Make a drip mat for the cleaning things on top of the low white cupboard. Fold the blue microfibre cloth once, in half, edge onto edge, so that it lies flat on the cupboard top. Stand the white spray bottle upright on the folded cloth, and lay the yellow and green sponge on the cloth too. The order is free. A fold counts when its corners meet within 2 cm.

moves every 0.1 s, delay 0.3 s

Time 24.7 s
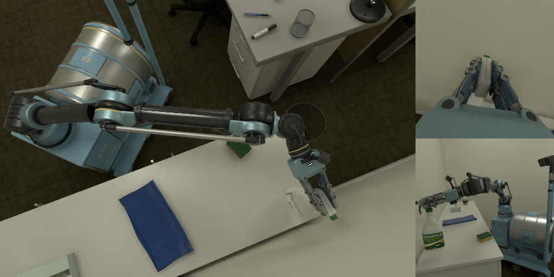C576 R589698252544522413411500455024

R446497486
R445497485
R446497486
R446496485
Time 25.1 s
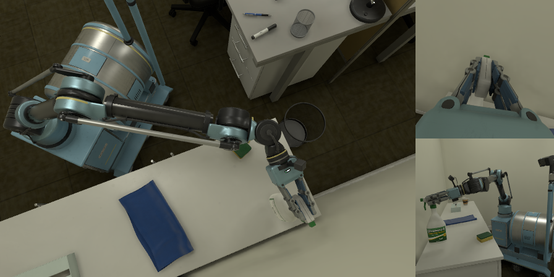C576 R570697246545522413411500454024

R446497484
R446497485
R446497485
R447496486
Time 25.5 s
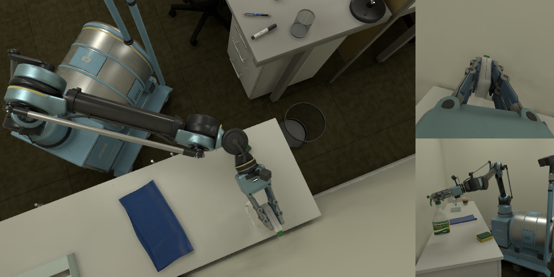C576 R547697239545522413411500454024

R447497485
R446497485
R446497485
R446497486
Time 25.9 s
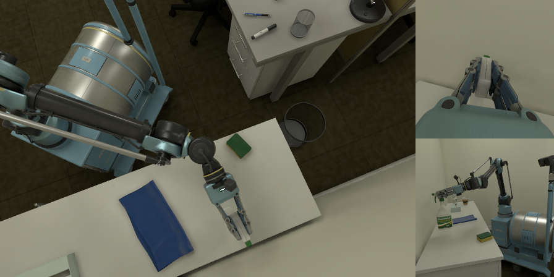C576 R524697232545523413411500454024

R446497485
R446497485
R446497486
R446498486
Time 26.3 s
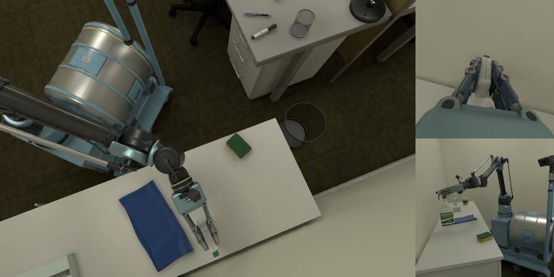C576 R501696226545523413411500454024

R447503486
R450509486
R462518490
R477525495
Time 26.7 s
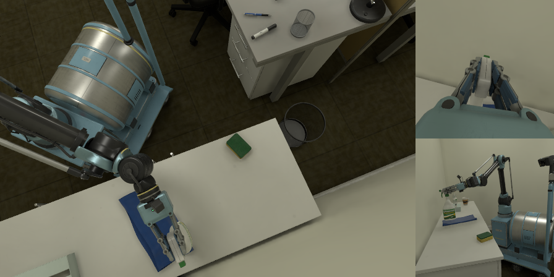C576 R478696219545523413411500454024

R490523499
R496516500
R499507501
R501501501500500500500
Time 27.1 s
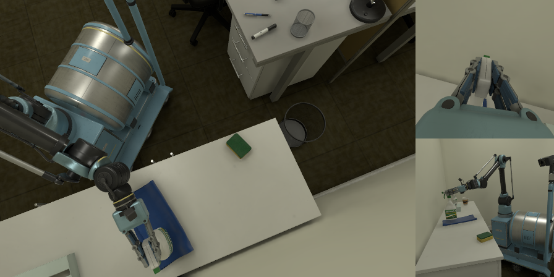C576 R461704214545522413411500454024

hold
hold
hold
hold
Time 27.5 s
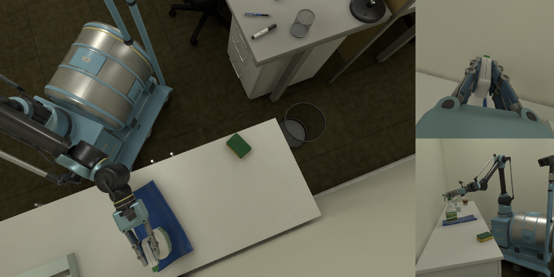C576 R460709213544522413411500454024

hold
hold
hold
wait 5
R500501501500500500518
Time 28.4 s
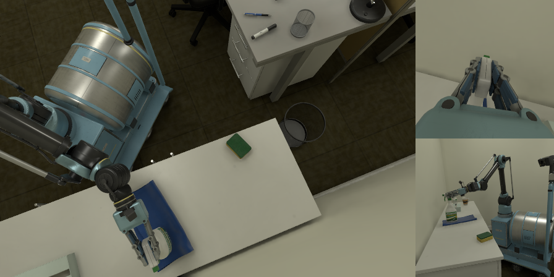C576 R460708213544522413411500454024

hold
hold
R501499501
R501499501500500500524
hold
